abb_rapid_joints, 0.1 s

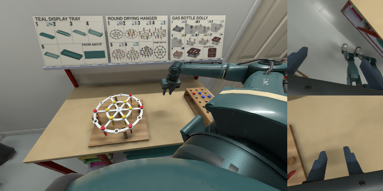R joints 99 88 -112 105 77 -69 51, 402 -492 980, 18 -11 -98, -51 -86 0, 35. L joints -24 116 28 103 114 -87 24, 406 398 1162, 0 0 -100, 0 -100 0, 110. Torso joints 477. Base. Head -37 42. Camera 96 -51 1412, 59 -45 -67, -61 -79 0
T_ROB_R: MoveAbsJ [98.6,88.1,-111.5,105.2,77.3,-69.5,50.5], vmax, fine, tool0;
T_ROB_R: g_MoveTo 35.5;
T_ROB_L: MoveAbsJ [-23.5,116.1,28.2,103.0,113.7,-86.9,24.0], vmax, fine, tool0;
T_ROB_L: g_MoveTo 110.0;
Set_torso [477.1];
Set_base [0.0,0.0,0.0];
Set_head [-37.4,41.7];

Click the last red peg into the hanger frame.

T_ROB_R: MoveAbsJ [97.7,93.7,-110.0,101.2,78.9,-68.7,40.8], vmax, fine, tool0;
Set_base [-0.2,-0.1,0.0];
